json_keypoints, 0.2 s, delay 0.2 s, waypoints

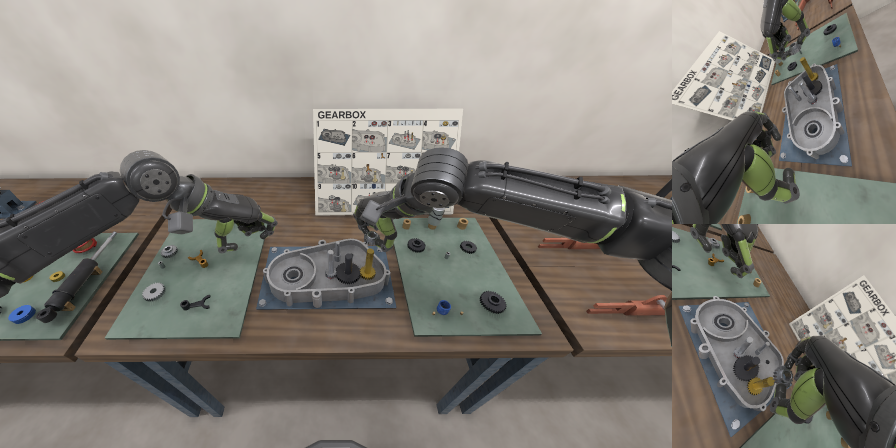R 488 -76 131, -4 -3 -100, 84 55 -5, 13, tips 18 27 106, 18 66 107, 6 44 65, -10 42 57, -22 42 52. L 488 180 119, -1 0 -100, -51 86 0, 29, tips 16 -16 107, 16 -77 108, 6 -43 74, -10 -40 66, -21 -39 59. Base. Head 0 43. Camera 105 1 537, 73 0 -68, 0 -100 0
{"right": {"points": [492.2, -72.9, 251.0, 474.2, -85.1, 131.8, 501.6, -67.1, 130.4], "thumb": [18.1, 27.1, 106.5], "index": [17.9, 65.8, 107.5], "middle": [6.3, 44.1, 64.9], "ring": [-10.2, 42.1, 57.0], "little": [-21.7, 41.6, 52.0]}, "left": {"points": [488.2, 180.2, 238.9, 475.0, 201.6, 119.0, 500.1, 159.1, 118.8], "thumb": [16.1, -16.0, 106.9], "index": [16.1, -77.4, 107.7], "middle": [6.5, -43.5, 74.4], "ring": [-9.6, -39.9, 66.1], "little": [-21.1, -39.1, 59.4]}, "base": [0.0, 0.0, 0.000], "head": [-0.001, 0.752]}

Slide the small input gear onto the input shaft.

{"right": {"points": [492.5, -3.7, 249.7, 476.4, -14.5, 130.4, 500.7, 1.5, 129.2], "thumb": [18.1, 29.2, 105.4], "index": [18.4, 62.0, 106.1], "middle": [6.3, 44.1, 66.2], "ring": [-10.5, 41.5, 57.6], "little": [-21.3, 41.6, 52.0]}, "left": {"points": [487.8, 180.0, 240.5, 475.4, 201.1, 120.5, 501.0, 158.9, 120.5], "thumb": [16.0, -15.9, 106.8], "middle": [6.5, -43.6, 74.2], "ring": [-9.6, -40.4, 65.5], "little": [-21.0, -39.1, 59.3]}, "base": [0.3, 0.5, 0.001], "head": [0.001, 0.751]}
